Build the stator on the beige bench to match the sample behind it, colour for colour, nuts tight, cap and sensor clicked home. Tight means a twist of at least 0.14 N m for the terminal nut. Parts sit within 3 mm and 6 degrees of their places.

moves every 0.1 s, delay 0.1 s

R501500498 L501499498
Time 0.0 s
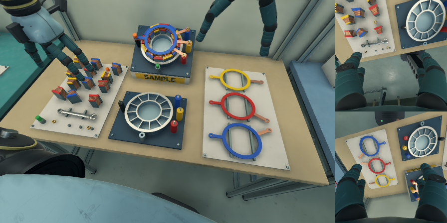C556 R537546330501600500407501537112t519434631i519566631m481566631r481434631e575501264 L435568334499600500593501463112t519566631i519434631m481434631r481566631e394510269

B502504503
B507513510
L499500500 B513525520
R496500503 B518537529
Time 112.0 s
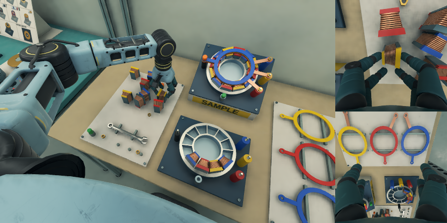C556 R616577285500600501463501407112t519434631i519566631m481566631r481434631e626534211 L499628364500600500406500535033t519524631i519476631m481485631r481515631e433562325

Lm500504500r500496500
Lm500504500r500496500
Lm500504500r500501500
Lm500504500
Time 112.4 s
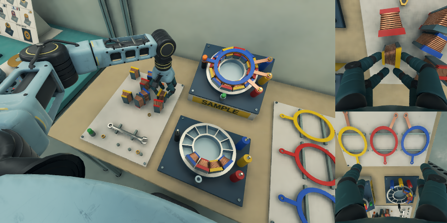C556 R616577285500600501463501407112t519434631i519566631m481566631r481434631e626534211 L499628364500600500406500535033t519524631i519476631m481490631r481511631e433562325

Lm500504500
Lt500495499i500508498m500506498r500493498
Lt500484495i500523492m500519490r500478490
L499497499t500476490i500535483m500529480r500467480
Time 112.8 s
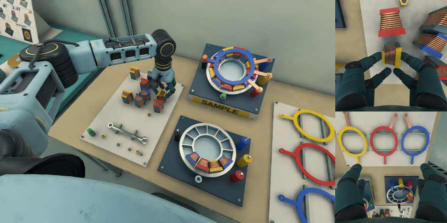C556 R616577285500600501463501407112t519434631i519566631m481566631r481434631e626534211 L499628364500600500406500535030t519523631i519477631m481494630r481510630e433562325

L499494499t500474488i500538479m500530477r500468477
L499489499t500474488i500538479m500530477r500469478
L500485499
L500483499i500539478
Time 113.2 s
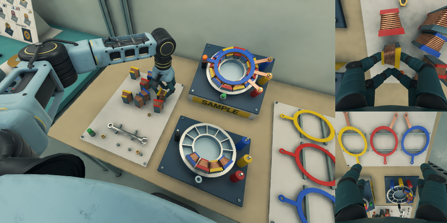C556 R616577285500600501463501407112t519434631i519566631m481566631r481434631e626534210 L499626363500600500406500535026t519521630i519478631m481497629r481506629e433561325

L500482499
L499484499
L499487499
hold
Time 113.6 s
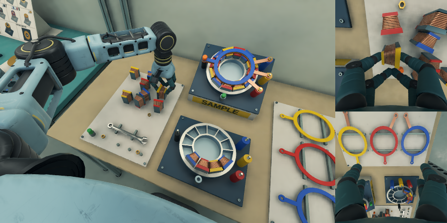C556 R616577285500600501463501407112t519434631i519566631m481566631r481434631e626534210 L499621363501600500406500535026t519521630i519478631m481497629r481506629e432559326

L499495499
hold
hold
hold
L500493499
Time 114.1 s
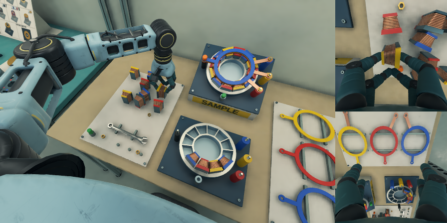C556 R616577285500600501463501407112t519434631i519566631m481566631r481434631e626534210 L499620363501600500406500535026t519521630i519478631m481497629r481506629e432559326

L500487499
L500478498
L499472497
L501468492500499500500
